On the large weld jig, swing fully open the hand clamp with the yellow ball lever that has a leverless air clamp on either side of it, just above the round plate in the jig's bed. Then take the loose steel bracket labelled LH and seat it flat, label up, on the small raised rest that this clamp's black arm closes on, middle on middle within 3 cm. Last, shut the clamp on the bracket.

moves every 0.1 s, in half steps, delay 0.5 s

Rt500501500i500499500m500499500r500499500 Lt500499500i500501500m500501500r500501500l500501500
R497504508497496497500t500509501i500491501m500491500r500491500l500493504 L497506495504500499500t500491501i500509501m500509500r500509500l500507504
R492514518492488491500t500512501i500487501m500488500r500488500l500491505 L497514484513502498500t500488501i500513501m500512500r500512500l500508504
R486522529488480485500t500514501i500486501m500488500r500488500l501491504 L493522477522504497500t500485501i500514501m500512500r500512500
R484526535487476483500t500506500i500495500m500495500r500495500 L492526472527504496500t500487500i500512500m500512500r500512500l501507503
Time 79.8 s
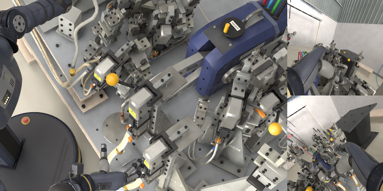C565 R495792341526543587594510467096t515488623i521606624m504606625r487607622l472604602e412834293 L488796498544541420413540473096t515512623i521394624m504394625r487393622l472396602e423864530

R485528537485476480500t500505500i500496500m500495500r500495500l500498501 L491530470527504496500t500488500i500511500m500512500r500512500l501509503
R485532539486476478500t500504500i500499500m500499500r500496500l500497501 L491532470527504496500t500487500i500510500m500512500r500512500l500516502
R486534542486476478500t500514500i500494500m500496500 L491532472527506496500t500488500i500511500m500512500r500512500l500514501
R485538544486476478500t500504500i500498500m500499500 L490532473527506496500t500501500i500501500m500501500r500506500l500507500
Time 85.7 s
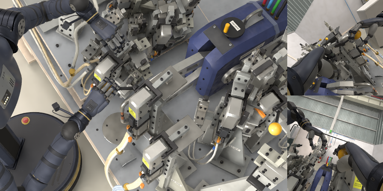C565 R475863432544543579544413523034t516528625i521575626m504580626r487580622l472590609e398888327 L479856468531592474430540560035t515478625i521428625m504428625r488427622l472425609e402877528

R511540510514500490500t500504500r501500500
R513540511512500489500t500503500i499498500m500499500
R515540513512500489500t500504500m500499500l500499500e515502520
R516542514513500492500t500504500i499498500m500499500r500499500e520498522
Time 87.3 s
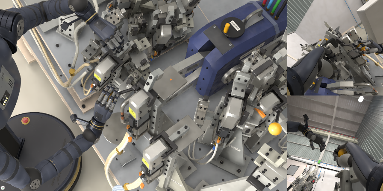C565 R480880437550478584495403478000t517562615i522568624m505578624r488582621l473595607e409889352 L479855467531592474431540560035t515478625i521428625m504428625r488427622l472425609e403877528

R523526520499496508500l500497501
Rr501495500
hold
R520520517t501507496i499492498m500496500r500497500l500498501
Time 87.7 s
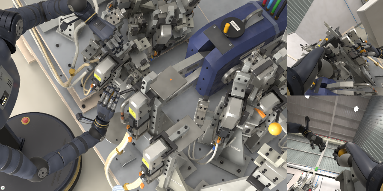C565 R481880438548471583488404473000t517563615i522568624m505579623r487581621l473595607e413887356 L478855467531592475431540560035t515478625i521428625m504428625r488427622l472425609e403877528

R514508515500494506500t499500500i500499500m499500500r499500500l499500500
R509498511503494505500t500498500i500501500m500502500r500502500l500501500
R505490510503496503500t500497500i500503500m500502500r500503500l500502499
R500484506504496501500t500496500i500503500m500503500r500504500l500503499
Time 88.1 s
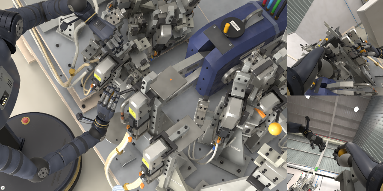C565 R481880438549471582489404473000t517563615i522568624m505579623r487581621l473594607e413887355 L478855467531592475431540560035t515478625i521428625m504428625r488427622l472425609e403877528

R496486501t499483504i500509501m500507501r500508500l500505498 L499500502
R494488498t499465508i499517501m500518501r501516500l500506497 L498500499
R497492497t499453508i499524501m500522501r501517500l500504498
R492498487t499460505i499516501m500515501l499504498 L501506496
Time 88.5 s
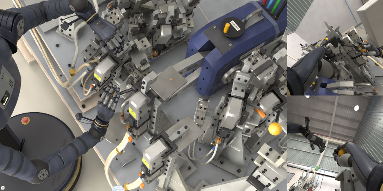C565 R481880438549472583490404473000t516561616i522570624m504582623r487583621l473596607e412888353 L479856468531592474430540560035t515478625i521428625m504428625r488427622l472425609e403877528

R479502468503498499500t500475501i500507500m500505500r500505500 L503516492502500501500
R466504444502496501500t500488499i500499499m500498500r500499500 L502528488504500499500e492514487
R456504424501494503500i500496499m500495500r500497500 L503538484505502497500
R458508410499494504500i500497500m500494500r500495500 L503550478505502497500
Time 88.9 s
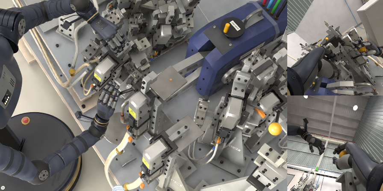C565 R480877438548471583491404472038t515536622i522584625m504595625r487596622l473602604e412888352 L480856468530592474430540560035t515478625i521428625m504428625r488427622l472425609e403877528

R469512403495494509500t500499500m500494500r500494500 L503564473507502498500
R486518403489498513500m500494500r500493500l500499501 L498576468509504499500
R502522406485502514500m500494500r500494500l500497502 L494584462509504497500
R514520414481504513500l500496502 L489590456509502497500
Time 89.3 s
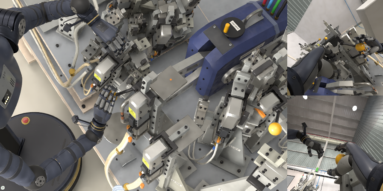C565 R475877429546471584492405471081t515503624i521594625m504603625r488603621l472604602e406889340 L480860466530592476431539561035t515478625i521428625m504428625r488427622l472425609e401879525

R522512423481506513500l500495502 L482590454509502497500e455532459
R527504431481508513500l500495502 L474588451512504496500e449532456
R530496436480508510500l500496502 L471586448512504496500
R529490444483506507500l501495503 L471580448510502495500
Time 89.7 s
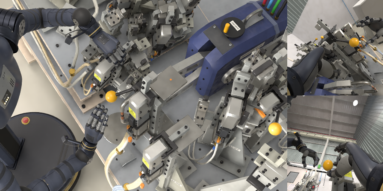C565 R470881409546480586500403477077t515501624i521592625m504596625r488595621l472603603e397885320 L480875460531593480433536565035t515478625i521428625m504428625r488427622l472425609e394884521

R528486454485504506500 L474568451510502495500
R519490468490504505500l500499501 L480548464
R509494486 L491522484
hold
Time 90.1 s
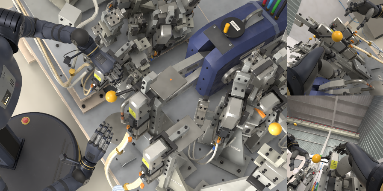C565 R475883392552497586509401491076t515501624i521592625m504593625r488593621l472597606e394877308 L476895450533593487435532569035t515478625i521428625m504428625r488427622l472425609e384891512

R499500502 L500500500500500500500
hold
L500498500
hold
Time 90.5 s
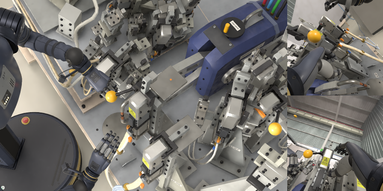C565 R480882383554508584513401501076t515501624i521592625m504593625r488593621l472593608e394872303 L471908441535593492437530572035t515478625i521428625m504428625r488427622l472425609e378894505

hold
L501500503
hold
hold
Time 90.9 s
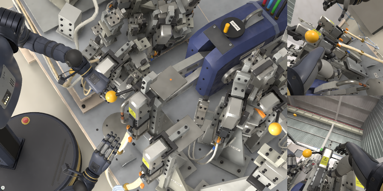C565 R480882383555508583513401501076t515501624i521592625m504593625r488593621l472594607e394872303 L471908441535593492437530572035t515478625i521428625m504428625r488427622l472425609e378894505

hold
R500502500 L500502500
R500510500e505506497 L500510500e499512497
R500522500e505518497 L500522500e499524497
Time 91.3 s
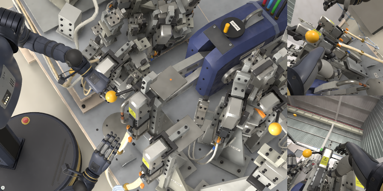C565 R480882383555508583513401501076t515501624i521592625m504593625r488593621l472594607e394872303 L472908441535593492437530572035t515478625i521428625m504428625r488427622l472425609e378894505

R500532500e501532498 L500532500e500534500
R500540500e500540500 L500540500e499538502
R500550500e501544503 L498550499e497540501
R500552500e503546505 L500552500e496540501
R500546500e501542503 L500546500e498540499
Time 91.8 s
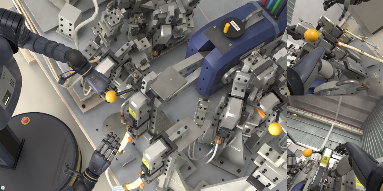C565 R480884383554507584513401500076t515501624i521592625m504593625r488593621l472594607e394874303 L472910441535593492437530572035t515478625i521428625m504428625r488427622l472425609e378896505

R500536500e500540500 L500538500e500540500
R500536500e500540500 L500536500e500540500
R500540500e500540500 L500538500e500540500
R500540500e500540500 L500538500e500540500
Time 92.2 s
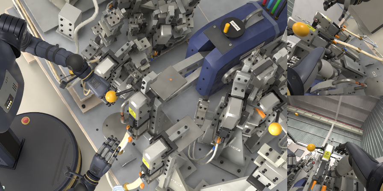C565 R480895383555508583513401500076t515501624i521592625m504593625r488593621l472594607e394883303 L472920441535593492437530572035t515478625i521428625m504428625r488427622l472425609e377905505

R500540500e500540500 L500540500e500540500
R500538500e501540498 L500538500e500540500
R500538500e500540500 L498540499e500540500
R500540500e500540500 L500540500e500540500
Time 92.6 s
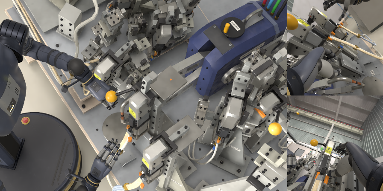C565 R480903383555508583513401500076t515501624i521592625m504593625r488593621l472594607e394892303 L472929441536593492437530572035t515478625i521428625m504428625r488427622l472425609e377913505

R500542500e500540500 L500540500e500540500
R500538500e500540500 L500538500e500540500
R500538500e500540500 L500540500e500540500
R500538500e501540498 L500540500e500540500
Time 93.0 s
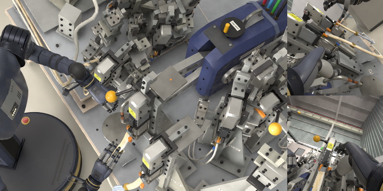C565 R480912383555507583513401500076t515501624i521592625m504593625r488593621l472594607e394901303 L472938441535593492437530572035t515478625i521428625m504428625r488427622l472425609e377922505

R500540500e500540500 L500540500e500542500
R500540500e500540500 L500538500e500542500
R500534500e499538497 L500532500e502542501
R500522500e499532496 L500524500e504538499
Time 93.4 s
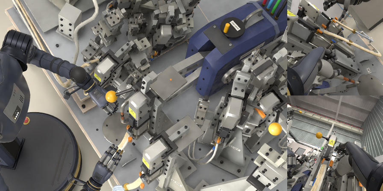C565 R480921383555507584513401500076t515501624i521592625m504593625r488593621l472594607e394909303 L472947441535593492437530572035t515478625i521428625m504428625r488427622l472425609e377931505

R500512500e499516496 L500512500e504522501
Re501504498 Le502506501
hold
hold
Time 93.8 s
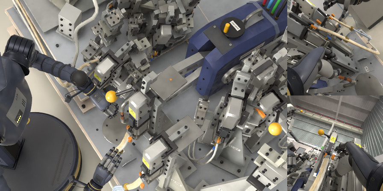C565 R480929383554507584513401500076t515501624i521592625m504593625r488593621l472594607e394918303 L472955441535593492437530572035t515478625i521428625m504428625r488427622l472425609e377940505

L499506497
L501528485502502501500
L504552470504502499500
R500500500 L510570459504502499500
L513582456504502499500
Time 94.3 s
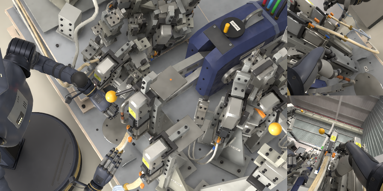C565 R480930383555508583513401501076t515501624i521592625m504593625r488593621l472594607e394920302 L472956441536593492437530572035t515478625i521428625m504428625r488427622l472425609e378943505

L518586460504504499500
L523586461506506500500
L527586465506506502500
L528588465503506503500e533510465
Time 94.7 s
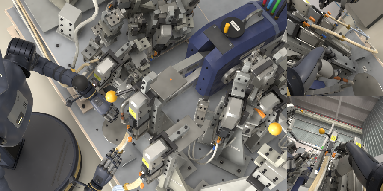C565 R480931383555508583513401501076t515501624i521592625m504593625r488593621l472594607e394920302 L472964437535593494438528573035t515478625i521428625m504428625r488427622l472425609e378945500

L530586466503506503500e540510463
L532584467505506504500
L536582461506506506500
L540576456508506509500e582496468
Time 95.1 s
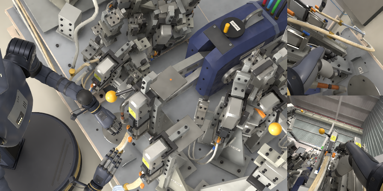C565 R480931383555508583513401501076t515501624i521592625m504593625r488593621l472594607e394920302 L477983428535594497440525576035t515478625i521428625m504428625r488427622l472425609e383948493

L543566453507506511500e588492464
L543556453508504509500e578490448
L534540454506504508500e561488444
L527524465506502506500e545488454
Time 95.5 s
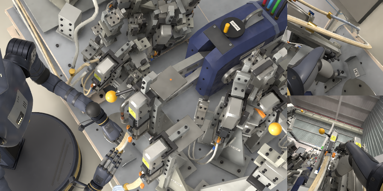C565 R480931383555508583513401501076t515501624i521592625m504593625r488593621l472594607e394920302 L483999420531595498443520580035t515478625i521428625m504428625r488427622l472425609e394949485

L515510482e525494475
Le507498492
hold
hold
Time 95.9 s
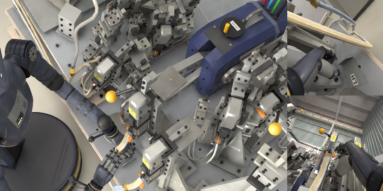C565 R480931383555508583513401501076t515501624i521592625m504593625r488593621l472594607e394920302 L492999410524597503445511583035t515478625i521428625m504428625r488427622l472425609e411947474

hold
hold
L501500498
L501502498
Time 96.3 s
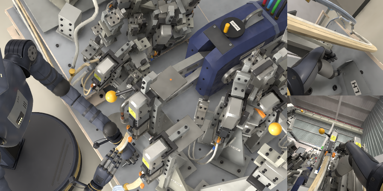C565 R480931383555507583513401500076t515501624i521592625m504593625r488593621l472594607e394920303 L495999407522597505445508583035t515478625i521428625m504428625r488427622l472425609e414946471

hold
hold
hold
L500522494499506502500
L502542488499510502500
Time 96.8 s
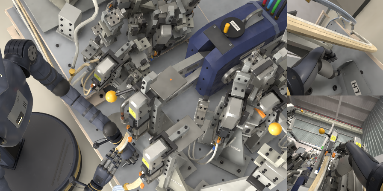C565 R480931383555508583513401500076t515501624i521592625m504593625r488593621l472594607e394920303 L495999407522597505445509583035t515478625i521428625m504428625r488427622l472425609e414946471

L504548493
L505544497
L504534499
L504524499
L502514501
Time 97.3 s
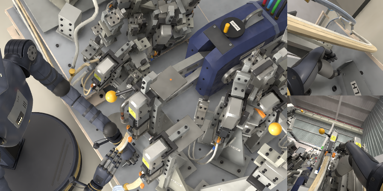C565 R480931383555507583513401500076t515501624i521592625m504593625r488593621l472594607e394920303 L495999406522598504447508585035t515478625i521428625m504428625r488427622l472425609e418945470

L500504500
hold
hold
hold
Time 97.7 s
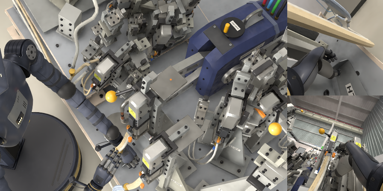C565 R480931383555508583513401500076t515501624i521592625m504593625r488593621l472594607e394920303 L496999405522598503449508585035t515478625i521428625m504428625r488427622l472425609e423942465

Lt500495500i500504500m500504500r500504500l500504500
Lt500494500i500505500r500505500l500505500
Li500505500m500504500r500505500l500505500
Lt500495500i500505500m500504500r500505500l500505500
Lt500495500i500505500m500504500r500505500l500505500
Lt500495500i500506500m500504500r500505500l500505500
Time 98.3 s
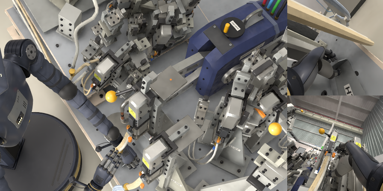C565 R480931383555508583513401500076t515501624i521592625m504593625r488593621l472594607e394920303 L496999405522598503449508585034t515477625i521429625m504429625r488428622l472426609e423942465

Lt500495500i500506500m500504500r500505500l500506500
Lt500495500i500506500m500504500r500505500l500506500
Lt500495500i500506500m500505500r500505500l500506500
Lt500495500i500506500m500505500r500505500l500506500
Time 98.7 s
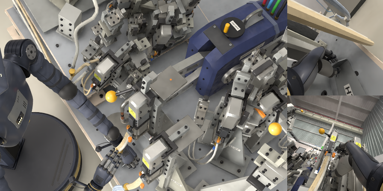C565 R480931383555508583513401500076t515501624i521592625m504593625r488593621l472594607e394920303 L496999405522598503449508585020t515470625i521436626m504435625r488435622l472433609e423942465

Lt500495500i500506500m500505500r500505500l500506500
Lm500505500r500505500l501505500
Lt499500499m500505500r500505500
L500502500m500505500
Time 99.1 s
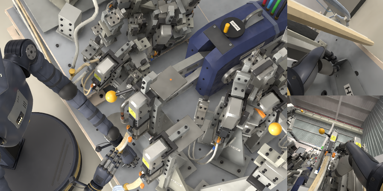C565 R480931383555508583513401500076t515501624i521592625m504593625r488593621l472594607e394920303 L496999405522598503449508585008t515464625i521443626m504440625r488441622l472440609e423942465

Lt500489497i499507498m500500499r500502499l500504500
Lt502481494i499510496m500501498r500502499
Lt503475491i499512495m500502498r500503499
L500502500i499513495
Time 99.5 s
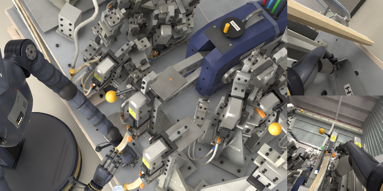C565 R480931383555507583513401500076t515501624i521592625m504593625r488593621l472594607e394920303 L496999405522598503449508585001t515463625i521447626m504446625r487447622l473447609e423942465

Lt502478491m500504498r501504498
Lr501505498
L500504500i499515494
hold
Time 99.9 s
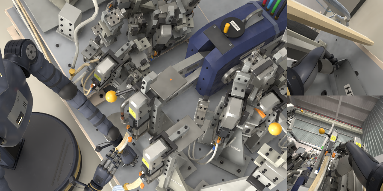C565 R480931383555507583513401500076t515501624i521592625m504593625r488593621l472594607e394920303 L496999405522598503449508585000t515461625i521448626m504447625r487447622l472450610e423942465

L498506499
hold
hold
Lt502478491m501502499
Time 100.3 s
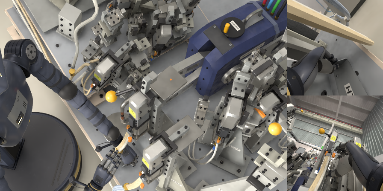C565 R480931383555507583513401500076t515501624i521592625m504593625r488593621l472594607e394920303 L497999405522598503449509585000t515460625i522448626m504447624r487448622l472451609e424942465

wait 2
L496496501t504470486i495518491m500504498r501505498
L496484501t504468485i495520491m500505498
L499468502498500499500t504468484r501506497
L501454503i498521490
L498438506
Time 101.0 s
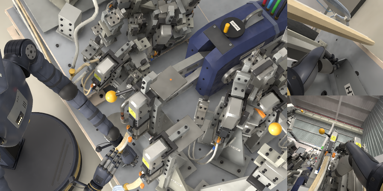C565 R480931383555507583513401500076t515501624i521592625m504593625r488593621l472594607e394920303 L497999405522597503449509585000t516461625i524449626m505447624r487448622l472451609e424942464

L494426511500498500500
L482424528501496503500i498522489r501501500
L468428546507494504500e462510563
L453436558511492506500e461506567
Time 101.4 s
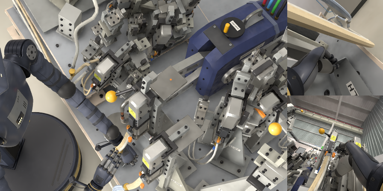C565 R480931383555507583513401500076t515501624i521592625m504593625r488593621l472594607e394920303 L496999405522598503449509585000t515460625i520447626m504448624r487451621l472451609e420944469

L442442559514492509500e455502559
L436446559517492512500
L433446556520494515500
L434450558521496518500
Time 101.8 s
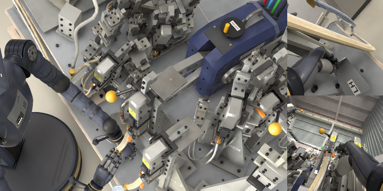C565 R480931383554507584513401500076t515501624i521592625m504593625r488593621l472594607e394920303 L492999411520598505446507584000t516460625i521447626m504448624r488451621l472451609e411947480

L435452561519498519500
L435452563515496520500
L435448561511496516500
L439442558506494515500
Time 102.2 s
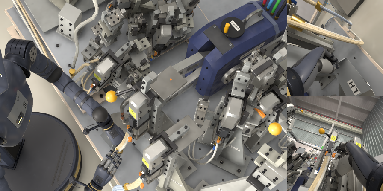C565 R480931383555507584513401500076t515501624i521592625m504593625r488593621l472594607e394920303 L478998425512598517442493581000t516460625i521447626m504448624r488451621l472451609e402947491

L441436552502492513500t503468484m500503499r500502499
L447430550501488511500
L456428544500486506500
L468436538501488504500
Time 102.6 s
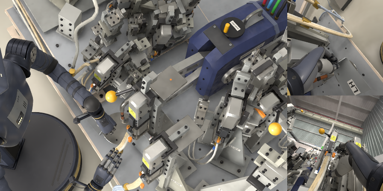C565 R480931383554507584513401500076t515501624i521592625m504593625r488593621l472594607e394920303 L462986440499596528441477577000t516460625i521447626m504448624r488451621l472451609e397944502

L482450530501492504500
L492472518
L498490506501498503500
hold
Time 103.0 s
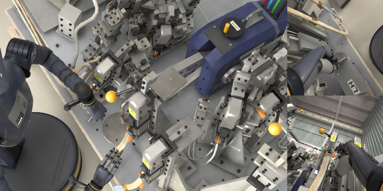C565 R480931383554507584513401500076t515501624i521592625m504593625r488593621l472594607e394920303 L452972449492596527436474572000t516460625i521447626m504448624r488451621l472451609e390940512

hold
Lt502468484i498523489
R500494500 L500494500
R500486500e500488500 L500484500e502490494
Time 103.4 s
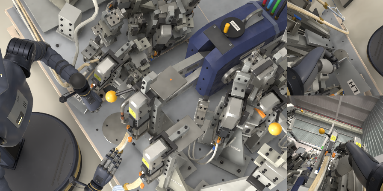C565 R480931383555508583513401500076t515501624i521592625m504593625r488593621l472594607e394920303 L449966454490596527434473570000t516460625i521447626m504448624r488451621l472451609e389938515

R498476499e499476502 L500474500e499478496
R498468499e499466502 L498468499e501466498
R500460500e500462500 L498460499e503462499
R500452500e499456497 L500452500e507460498
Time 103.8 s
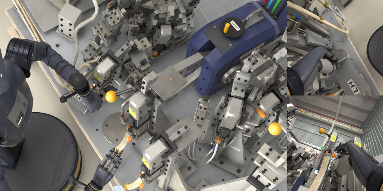C565 R480930383555508583513401501076t515501624i521592625m504593625r488593621l472594607e394920302 L449965454489596527434473570000t516460625i520447626m504448624r488451621l472451609e390938514

R498450499e499456497 L501450498e508460496
R498454499e499456497 L500452500e507460498
R500458500e500460500 L500456500e504460499
R500460500e500460500 L500456500502500501500e504460499
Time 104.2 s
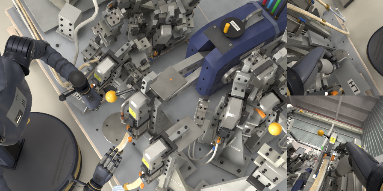C565 R480923383555508583513401500076t515501624i521592625m504593625r488593621l472594607e394913302 L449958454489596527434473570000t516460625i520447626m504448624r488451621l472451609e390931514

R500460500e500458500 L500456500e503460497
R500462500e502460501 L500460500e501460498
R500460500e500460500 L500460500e500460500
R500460500e500460500 L500458500e500458500
